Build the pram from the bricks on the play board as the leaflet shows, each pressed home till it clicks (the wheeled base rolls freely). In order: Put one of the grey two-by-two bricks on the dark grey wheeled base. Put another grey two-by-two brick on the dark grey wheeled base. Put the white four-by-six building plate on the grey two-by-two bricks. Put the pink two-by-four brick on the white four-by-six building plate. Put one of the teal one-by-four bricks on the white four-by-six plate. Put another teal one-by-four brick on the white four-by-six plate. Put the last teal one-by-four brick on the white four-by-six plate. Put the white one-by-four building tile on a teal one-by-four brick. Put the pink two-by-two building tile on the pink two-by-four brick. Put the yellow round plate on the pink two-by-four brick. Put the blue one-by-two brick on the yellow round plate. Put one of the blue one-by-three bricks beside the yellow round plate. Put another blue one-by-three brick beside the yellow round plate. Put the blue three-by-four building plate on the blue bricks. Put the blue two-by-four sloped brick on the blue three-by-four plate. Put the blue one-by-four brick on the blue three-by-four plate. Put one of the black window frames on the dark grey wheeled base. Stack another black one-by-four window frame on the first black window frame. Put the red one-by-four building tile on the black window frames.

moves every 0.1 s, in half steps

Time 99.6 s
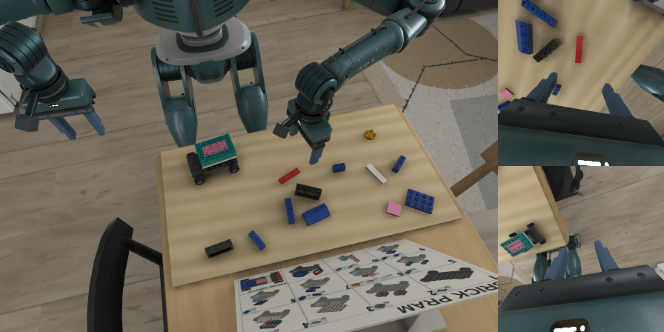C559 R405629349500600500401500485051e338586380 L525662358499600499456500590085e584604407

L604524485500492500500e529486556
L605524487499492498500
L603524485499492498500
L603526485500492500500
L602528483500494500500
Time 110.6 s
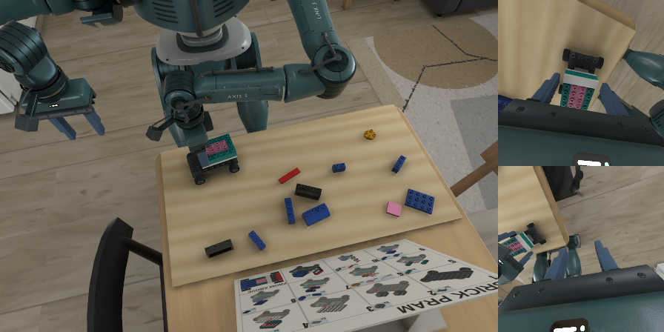C559 R405629349500600500401500485051e338586380 L460664359500600500466500594076e534611370

L539456489500506500500
L569454479500510500478
L592474474500514500500
L602496471500516500500
L604512470500516500500
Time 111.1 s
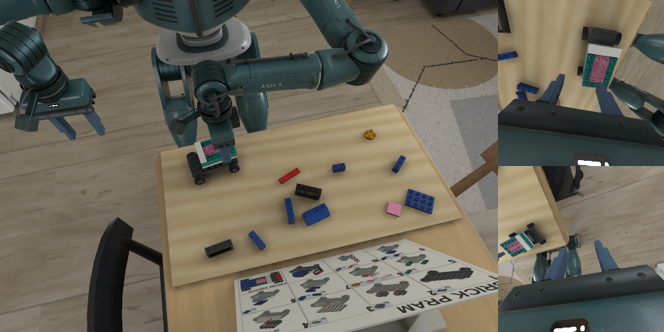C559 R405629349500600500401500485051e338586380 L478656353499600499475501597055e550606375

L604518470500516500500e578494546
L604520470500518500500e572490548
L606518471500518500500
L606516471499516498500
L605514474499516498500
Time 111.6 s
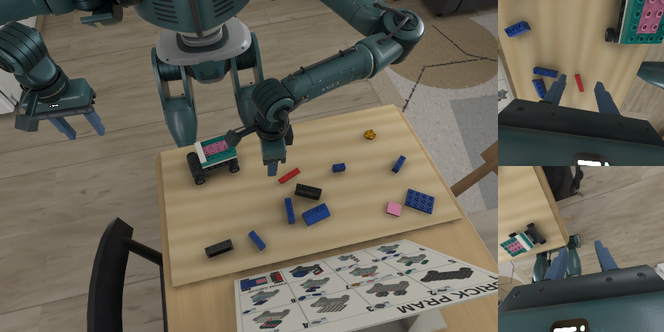C559 R405629349500600500401500485051e338586380 L506660345499600499491500600054e569605387

L605516474500518500500
L599516476500518500500
L601516475500518500500
L603518473499516498500
L602518471499516498500e519494525
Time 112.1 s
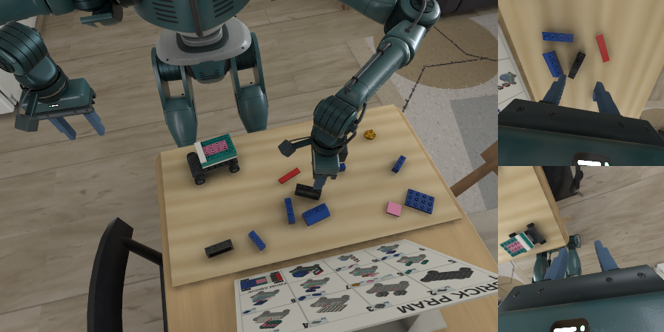C559 R405629349500600500401500485051e338586380 L534665338499600500507500600054e578604399

L604516470500518500500e515492520
L608516471500518500500e512494517
L606520471497518499500e508498512
L604520472499516498500
L604520470499516498500
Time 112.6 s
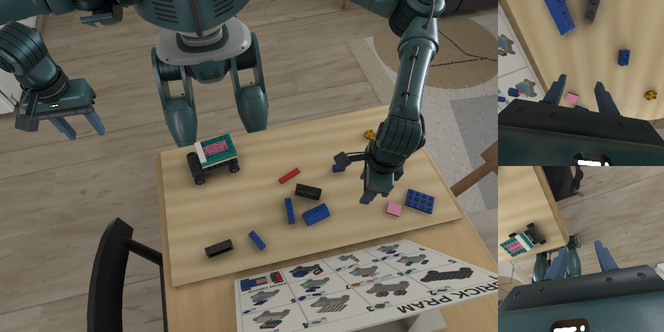C559 R405630349500600500401500485051e338586380 L562669330499600500522500597054e581603402

L600528471500518500500
L591536476498516501500
L564538483497510499500
L534534489499506498500
L510520492
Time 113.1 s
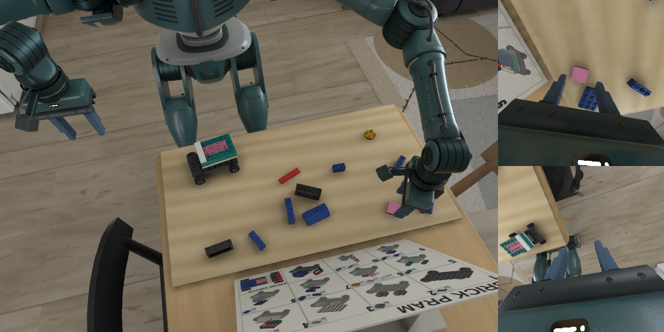C559 R406629349500600500401500485051e338586380 L582678325499600500533501594054e578607398

hold
hold
hold
L492502501500506500500
L485506501500512500500
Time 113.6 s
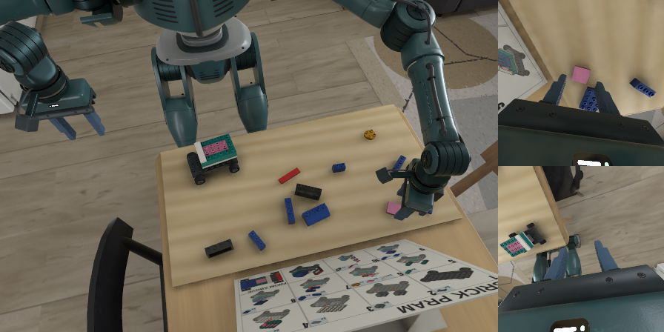C559 R405629349500600500401500485051e338586380 L582679325499600500535500594054e577607398

L487508500
L493510498
L497516499
L500522500
L500518500
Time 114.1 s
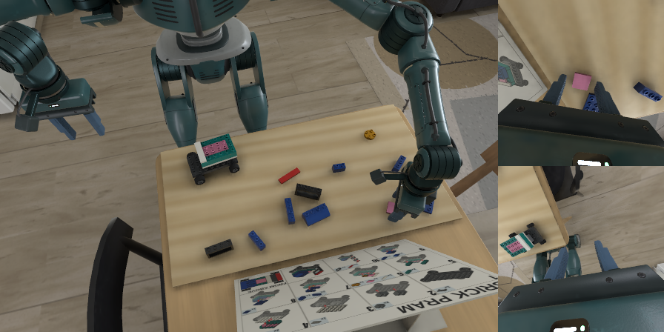C559 R405629349500600500401500485051e338586380 L580683325499600500538500592054e576609397

L498510501
L500504500
hold
hold
L500500500500500500465
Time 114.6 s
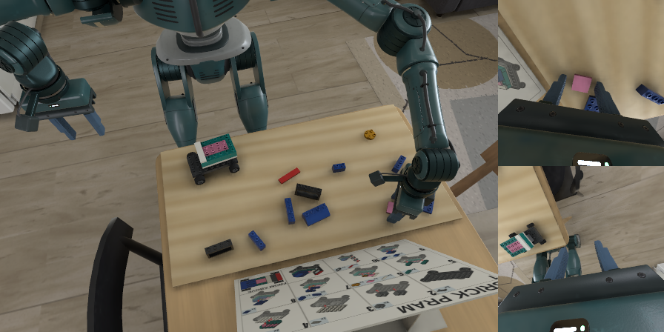C559 R405629349500600500401500485051e338586380 L580684325499600500538500592054e576609397

hold
hold
hold
hold
hold
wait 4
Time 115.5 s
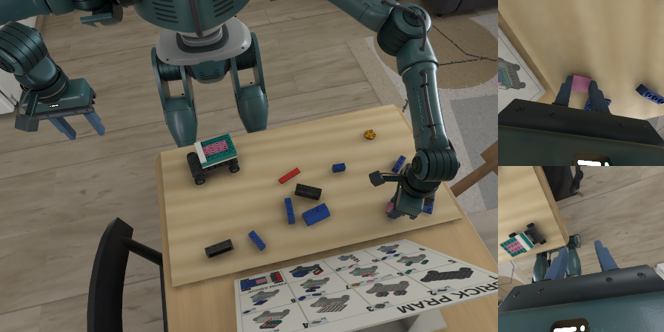C559 R405629349500600500401500485051e338586380 L580684325499600500538500592031e576609397

L492484502
L480468504500498500500
L452456516500492500500e521474518
L425452527500486500500
L405460531500482500500
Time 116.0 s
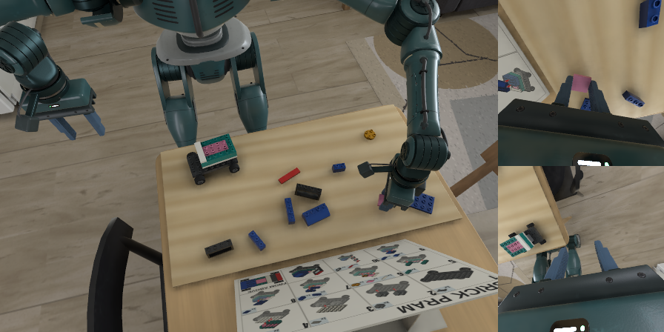C559 R405630349500600500401500485051e338586380 L570676328500600499533501594031e580605401

L398474529501480502500
L394482530503480501500
L390484532503480501500
L390484532500480500500
L389484534501480502500e487498481
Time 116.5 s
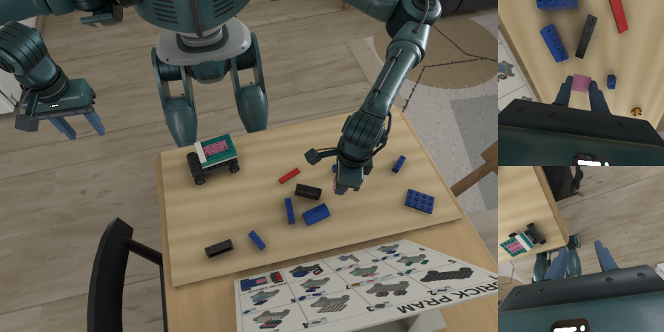C559 R405629349500600500401500485051e338586380 L545670335500600499517501599031e580605401

L393484533501480502500
L392482531501480502500
L394484530500480500500
L394482530502480499500
L393478533502480499500
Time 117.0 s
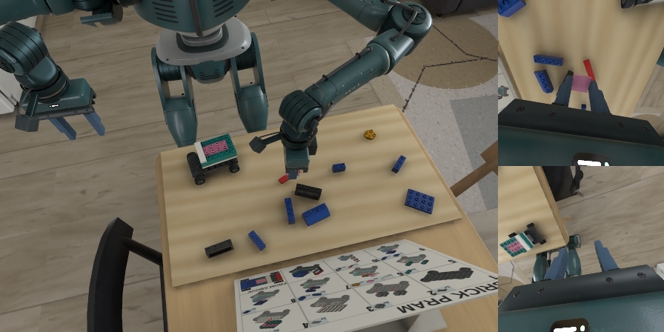C559 R405630349500600500401500485051e338586380 L517666344500600499499501600031e572606392

L393476533501480502500
L395478532501480502500e446500450
L394482530500480500500
L394482530500480500500
L394486530501480502500
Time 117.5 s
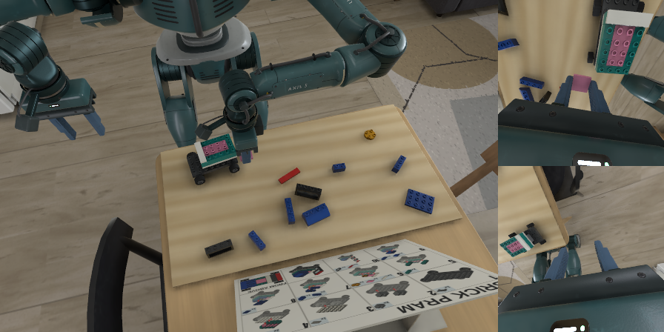C559 R405630349500600500401500485051e338586380 L488660353500600499480501598031e556607378

L396494530501480502500
L400502529500482500500
L427514522500488500500
L460524513500494500500
L485522505
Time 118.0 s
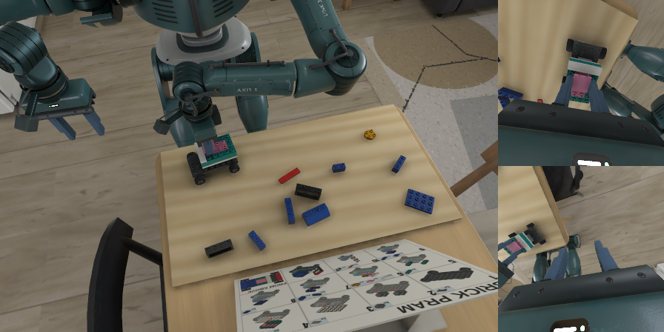C559 R405629349500600500401500485051e338586380 L464661360500600499466501594031e538611371

L496514501
L501506497
L502504499
L502502499
hold
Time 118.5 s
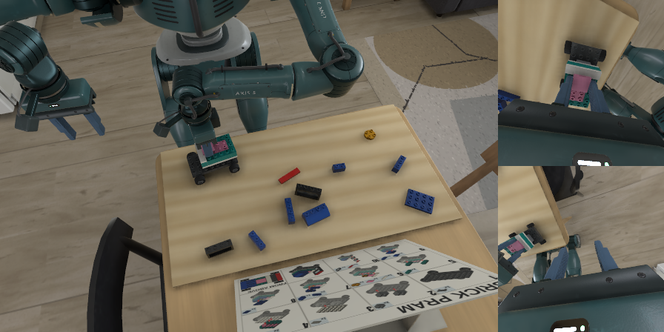C559 R405629349500600500401500485051e338586380 L464663360500600499466501594031e538612371

hold
hold
hold
L504502501500498500500
L507502502
L507502502
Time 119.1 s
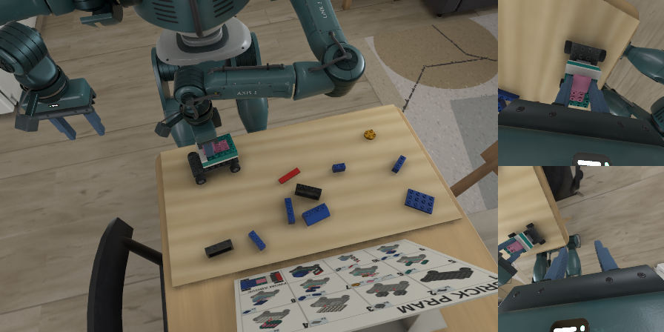C559 R405629349500600500401500485051e338586380 L464663360499600500465500594031e539612372

L503504501
L499504498
L497506499
hold
L500510500
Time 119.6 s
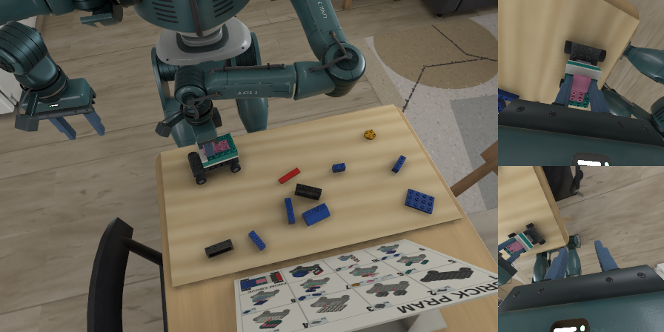C559 R405629349500600500401500485051e338586380 L464663360499600500465500594031e539612372

L502512499
L502514499
hold
hold
hold
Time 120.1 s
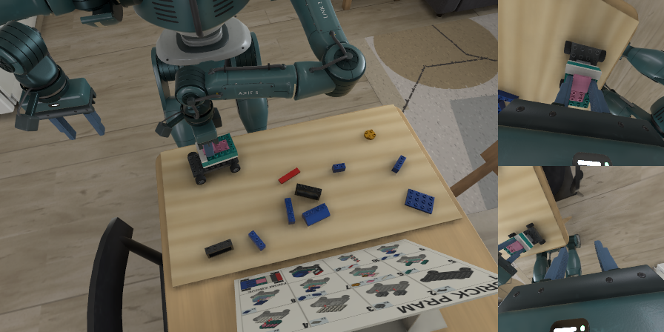C559 R405629349500600500401500485051e338586380 L464663360498600500465500594031e539613372

hold
hold
L502510499
L502504499
L502500499
L500498500
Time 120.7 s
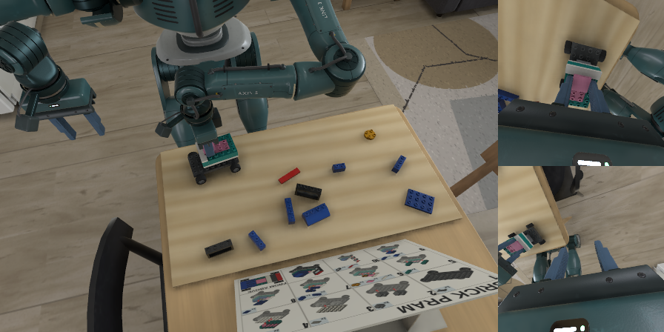C559 R405630349500600500401500485051e338586380 L464663360499600500465500594031e539612372

hold
L500496500
hold
L500498500
hold
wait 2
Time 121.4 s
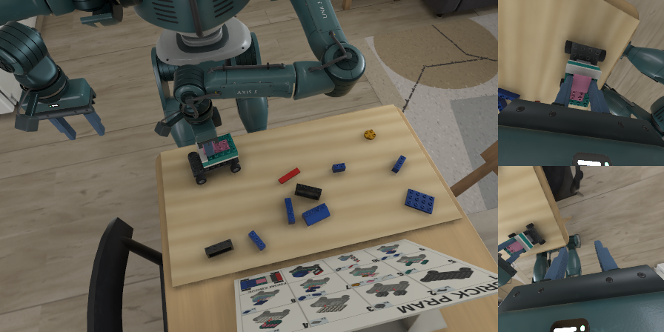C559 R405629349500600500401500485051e338586380 L464663360500600499465500594031e538612371

L503502501
L507504502
L507506502
L503506501
L498504501
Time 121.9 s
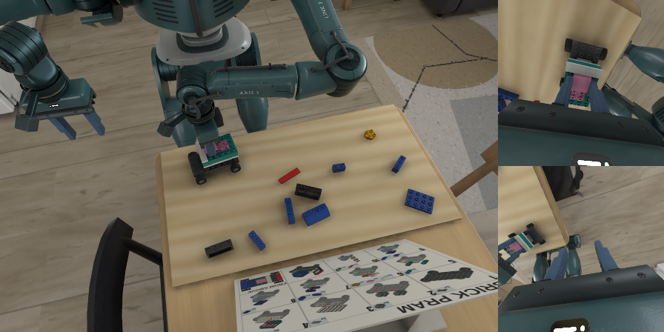C559 R405629349500600500401500485051e338586380 L465664361500600499465500594031e539613372

L497502499
L497502499
L499504498
L500506500
L500508500
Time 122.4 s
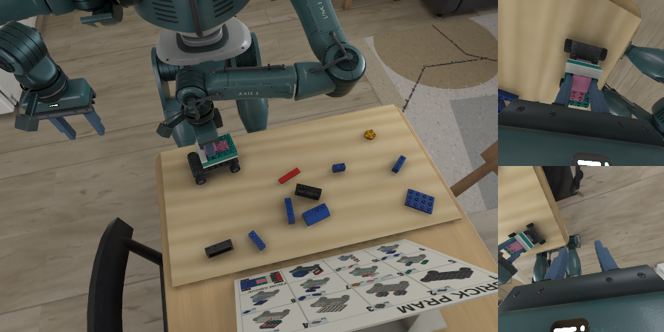C559 R405629349500600500401500485051e338586380 L465664361499600499465500594031e539613372

hold
hold
hold
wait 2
L502502499
L502498499
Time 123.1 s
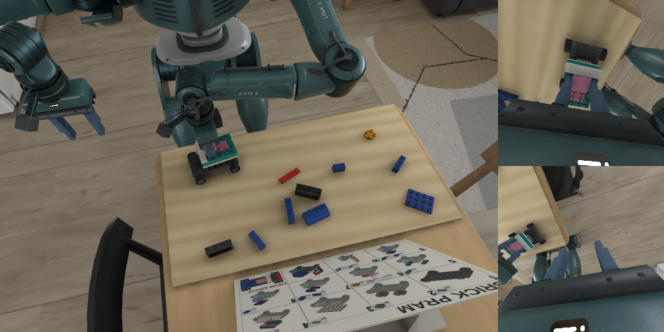C559 R405630349500600500401500485051e338586380 L465664361499600499465500594031e539613372

L502496499
L502498499
hold
L497500499
L497502499
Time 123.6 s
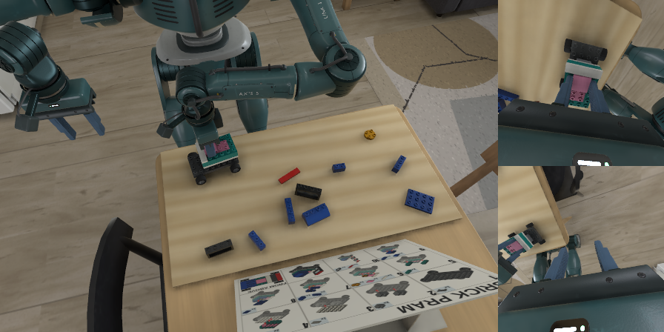C559 R405629349500600500401500485051e338586380 L465664360500600499465500594031e539613372

hold
L501504502
L501506502
hold
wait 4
L500504500
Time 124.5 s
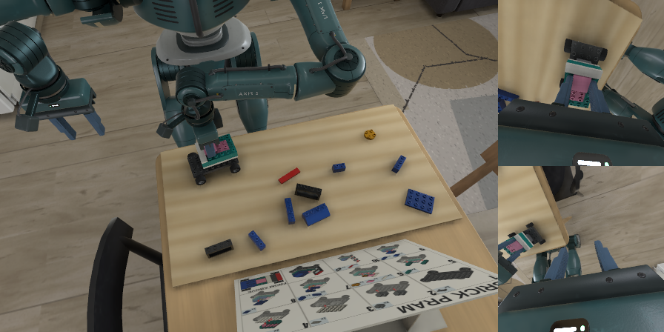C559 R405629349500600500401500485051e338586380 L465664360500600499465501594031e539613372

L500502500
L501500502
L501498502
hold
hold
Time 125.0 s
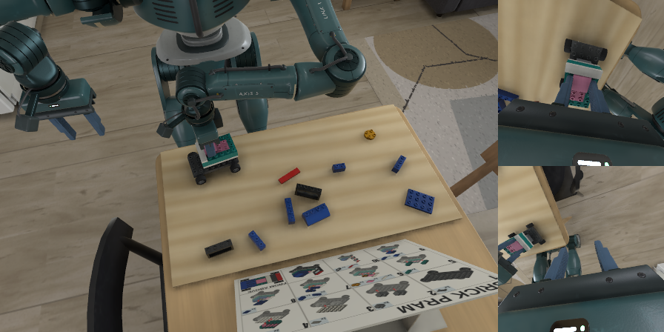C559 R405629349500600500401500485051e338586380 L465664360500600499465500594031e539613372

hold
L500498500
hold
hold
hold
L500496500
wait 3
L499500498500498500500
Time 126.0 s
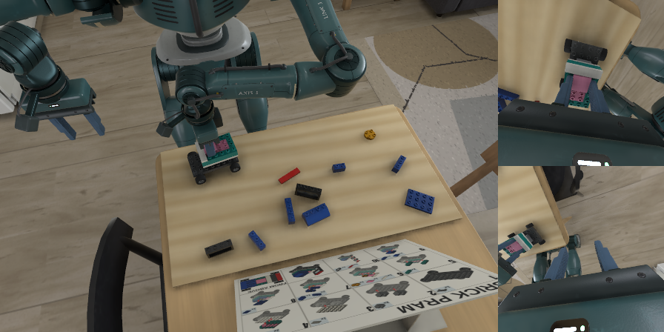C559 R405629349500600500401500485051e338586380 L465664360500600499465500594031e539613372

L497500499
L497502499
L498504501
L500506500
L500506500
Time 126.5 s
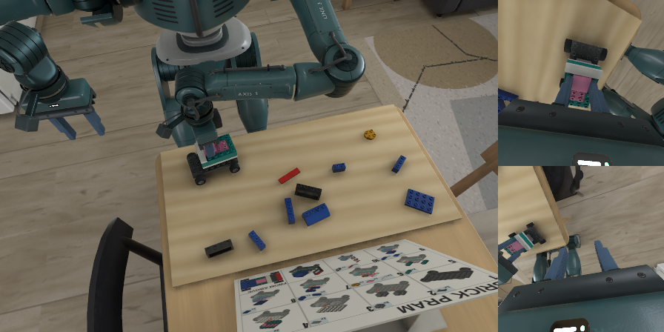C559 R405629349500600500401500485051e338586380 L465664360499600499464500593031e539613372

hold
hold
hold
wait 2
L502500499
L502496499
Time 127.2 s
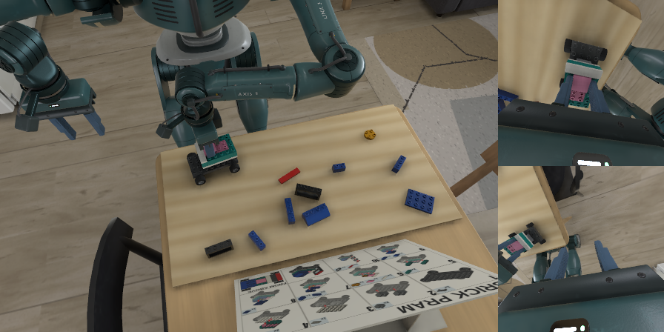C559 R405630349500600500401500485051e338586380 L465664360499600499464500593031e539613372

hold
L502498499
L500500500
hold
L497502499
L497504499
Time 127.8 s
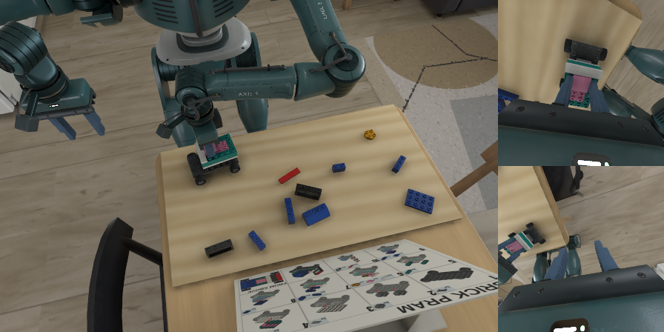C559 R405629349500600500401500485051e338586380 L465664360500600499464500593031e539613372

L500504500
L501506502
hold
L501508502
hold
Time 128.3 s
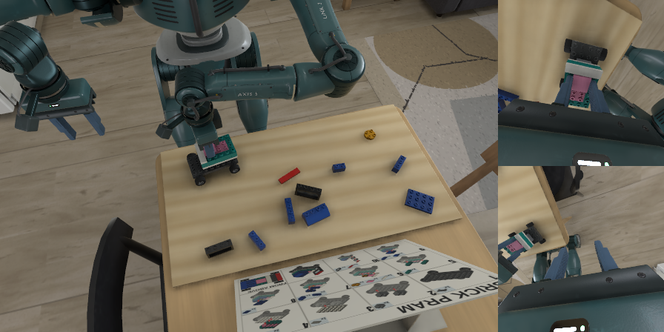C559 R405629349500600500401500485051e338586380 L465664360499600499464501593031e539613372

hold
hold
L501502502
L501498502
hold
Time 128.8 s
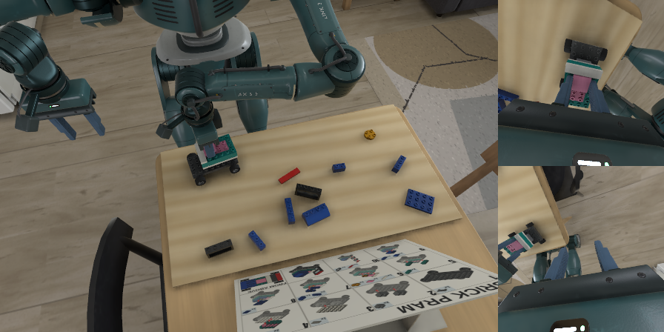C559 R405630349500600500401500485051e338586380 L465664360500600499464501593031e539613372

L500498500500500500515
L500498500500500500509
hold
L500500500
hold
L500492500
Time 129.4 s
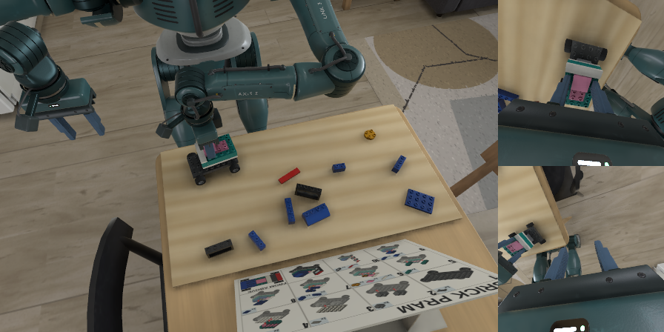C559 R405629349500600500401500485051e338586380 L465664360500600499464500593040e539613372

L500486500e501486496
L500488500
hold
hold
L499500498500500500469
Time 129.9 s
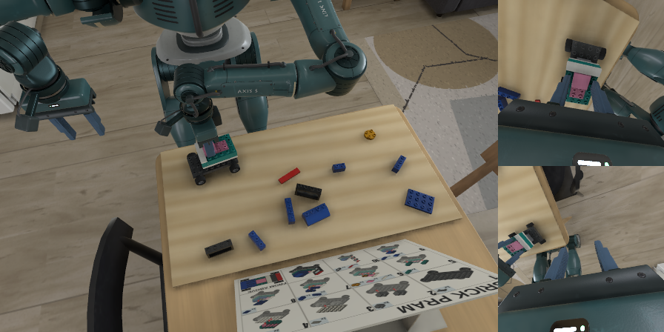C559 R405629349500600500401500485051e338586380 L465662360500600499464500593040e539611371

hold
hold
hold
hold
hold
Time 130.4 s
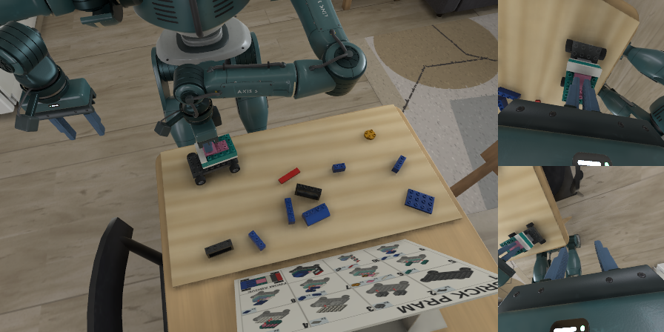C559 R405629349500600500401500485051e338586380 L465662360500600499464500593007e539611371

hold
L500506500
L500512500
L502516499
L502514499
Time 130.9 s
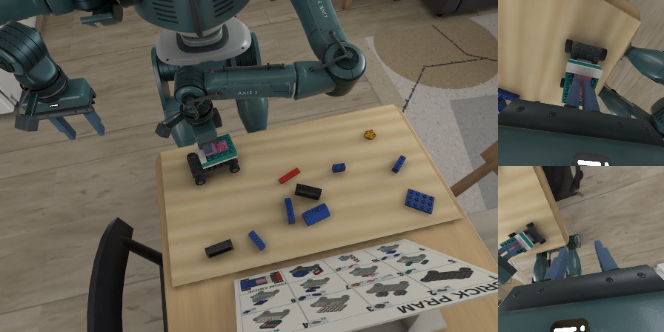C559 R405629349500600500401500485051e338586380 L465663360499600499464501593007e539612371

L502518499
L502520499
L502516499
hold
hold
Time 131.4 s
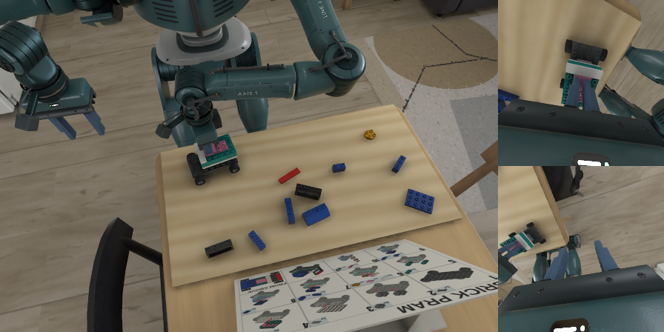C559 R405629349500600500401500485051e338586380 L464664360499600499464501593007e539612372

hold
L503508501
L503500501
L502494499
L502488499
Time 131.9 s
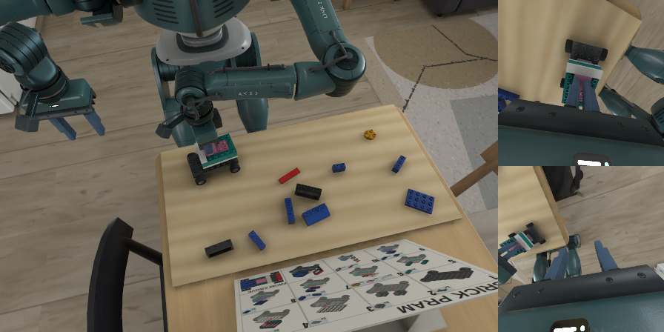C559 R405630349500600500401500485051e338586380 L465663360500600499464500593007e539612371

L511484503
L529482505
L559490512
L586498518500502500540
L599506520
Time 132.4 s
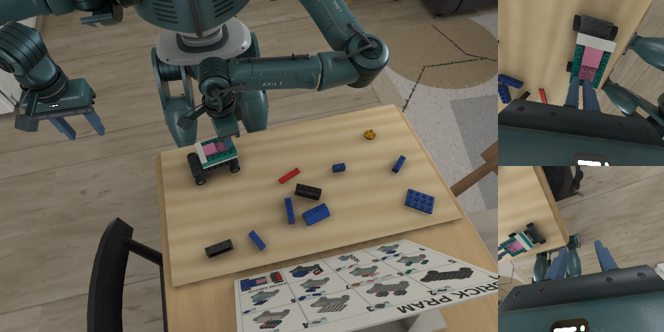C559 R405629349500600500401500485051e338586380 L476661362499600499465501594009e550610376

L604510521
L602514521
L599514520
L599514520e577480576
L598512523e574478583
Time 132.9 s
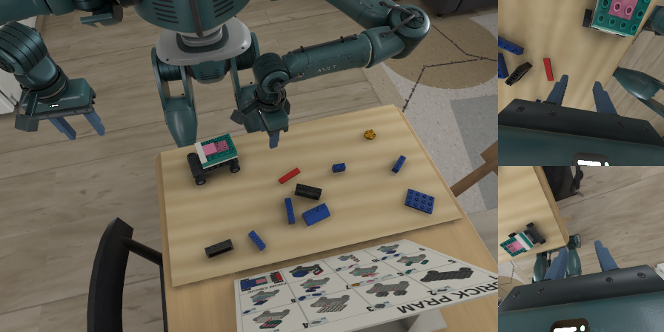C559 R405629349500600500401500485051e338586380 L506664368499600499465501594047e574608394

L599512520500502500500
L601514519
L599512518
L597512519
L599512520501502497500
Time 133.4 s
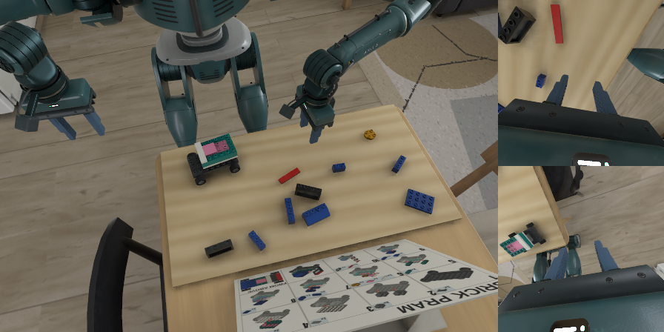C559 R405629349500600500401500485051e338586380 L530667373499600499466501594047e589603419

L604512523
L604512523
L604512523500500500500
L602510521
L599514520
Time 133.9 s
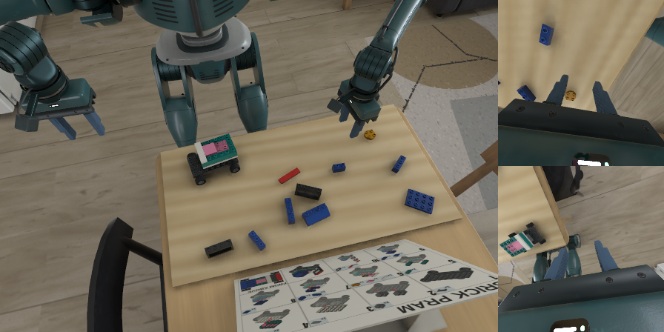C559 R405629349500600500401500485051e338586380 L560670379499600499467500594047e593596442

L594524518500502500500
L585534516
L561536512
L534532508
L512518504
